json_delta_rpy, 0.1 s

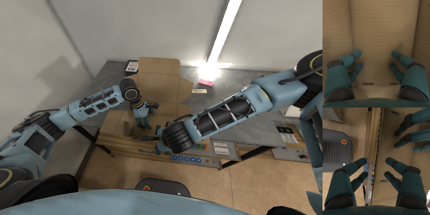R 313 34 55, 29 25 -93, 94 13 32, 40, tips 19 -28 131, 19 28 131, -19 27 131, -19 -28 131. L 425 116 22, 0 -24 -97, -100 0 0, 65, tips 18 41 131, 19 -41 131, -19 -41 131, -19 40 131. Base. Head 7 53. Camera 126 10 539, 60 7 -80, 12 -99 0

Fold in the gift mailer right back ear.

{"right": {"position": {"x": -2.8, "y": -5.8, "z": 12.6}, "rotation": {"roll": 0.4, "pitch": 0.3, "yaw": 0.0}, "grip": 0.37}}
